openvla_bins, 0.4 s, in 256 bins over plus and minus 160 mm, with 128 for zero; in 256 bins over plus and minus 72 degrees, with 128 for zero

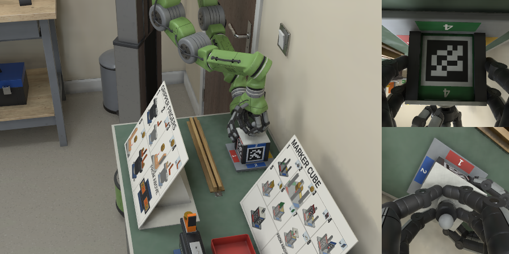R 207 9 1807, -2 80 60, -71 -43 55, 0, tips 18 -10 143, 18 4 141, -18 20 146, -18 -19 146. L 208 30 1885, 16 91 -37, 98 -11 17, 91, tips 18 55 147, 18 -52 147, -18 -48 147, -18 51 147. Base. Camera 2025, 2 -80 -60

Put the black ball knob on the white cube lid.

125 126 130 127 150 145 0 128 128 128 128 128 128 128 128 128 128 127 128 128 128 128 128 128 128 153 128 129 129 128 126 129 128 126 129 128 130 129 128 128 128
